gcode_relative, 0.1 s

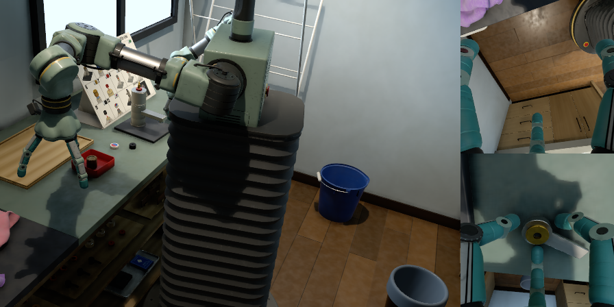R 304 -501 817, 0 0 -100, -55 -84 0, 50, tips 0 -33 146, 29 16 146, -29 17 146. L 348 492 1138, 0 0 -100, 0 -100 0, 142, tips 0 82 147, 71 -41 147, -71 -41 147. Base. Camera -110 1422 1786, 7 -86 -50, -98 -15 11

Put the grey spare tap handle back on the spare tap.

T1 G91 G1 X0.2 Y0.3 Z-0.5 A0.0 B-0.3 C-0.3 S43.2
T1 M100 (thumb) 0.0 2.0 0.0
T1 M100 (index) -1.5 -0.6 0.0
T1 M100 (middle) 1.5 -0.6 0.0
